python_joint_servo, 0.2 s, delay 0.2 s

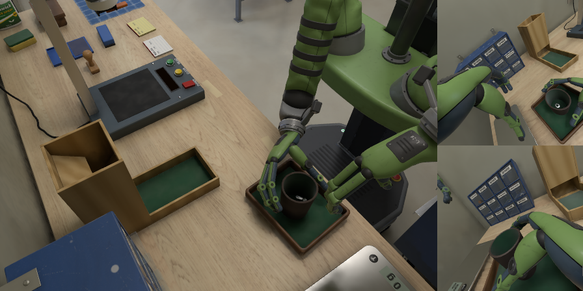R joints -51 57 -21 116 -6 -54 73, 578 241 970, 16 89 -42, 99 -12 11, 118, tips 15 -27 141, 23 107 144, 6 107 144. L joints 12 1 4 111 -9 28 -19, 577 352 1151, 5 -1 -100, -98 18 -5, 90, tips 15 11 143, 23 -93 144, 6 -93 144. Torso joints 480. Camera 906 468 1656, -29 -53 -80, -85 53 -4
right.servo_j([-0.882, 1.002, -0.362, 2.026, -0.108, -0.939, 1.273])
right.gripper.move(0.118)
right.move_thumb(0.015, -0.027, 0.141)
right.move_index(0.023, 0.107, 0.144)
right.move_middle(0.006, 0.107, 0.144)
left.servo_j([0.202, 0.013, 0.072, 1.936, -0.153, 0.490, -0.324])
left.gripper.move(0.090)
left.move_thumb(0.015, 0.011, 0.143)
left.move_index(0.023, -0.093, 0.144)
left.move_middle(0.006, -0.093, 0.144)
torso.move(0.480)

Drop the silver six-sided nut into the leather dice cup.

right.servo_j([-0.881, 0.995, -0.363, 2.032, -0.112, -0.939, 1.273])
right.move_thumb(0.015, -0.025, 0.142)
right.move_index(0.023, 0.108, 0.144)
right.move_middle(0.006, 0.108, 0.144)
